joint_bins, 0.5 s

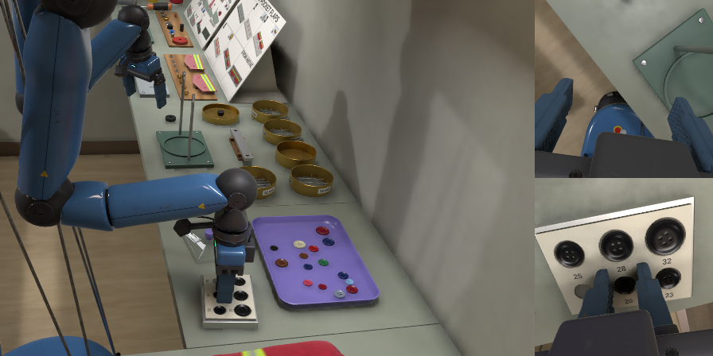R joints 17 -15 118 0 -103 -1, 327 -292 36, 0 0 -100, -28 -96 0, 26. L joints 35 -9 127 0 -103 0, 353 408 121, 21 15 -97, 57 -82 0, 94. Torso joints 720. Base. Camera -87 -1219 870, 39 77 -50, 91 -39 12

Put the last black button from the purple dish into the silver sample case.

107 141 129 128 114 149 70 128 128 128 128 128 128 255 128 128 128 128
